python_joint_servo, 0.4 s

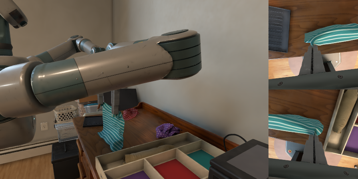R joints 106 33 -87 127 -73 89 -85, 438 -96 199, 0 5 -100, 1 -100 -5, 2. L joints 123 32 -107 128 113 -72 88, 438 99 196, -1 -5 -100, 0 -100 5, 2. Torso joints 581. Base. Camera 159 -708 423, 52 84 -18, 85 -52 2
right.servo_j([1.846, 0.579, -1.511, 2.224, -1.266, 1.545, -1.491])
right.gripper.move(0.002)
left.servo_j([2.140, 0.556, -1.875, 2.227, 1.973, -1.253, 1.543])
left.gripper.move(0.002)
torso.move(0.581)
base.move(0.000, 0.000, 0.000)

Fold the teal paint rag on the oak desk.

right.servo_j([1.761, 0.577, -1.582, 2.118, -1.395, 1.515, -1.607])
right.gripper.move(0.000)
left.servo_j([2.039, 0.536, -1.936, 2.124, 1.865, -1.223, 1.472])
left.gripper.move(0.005)
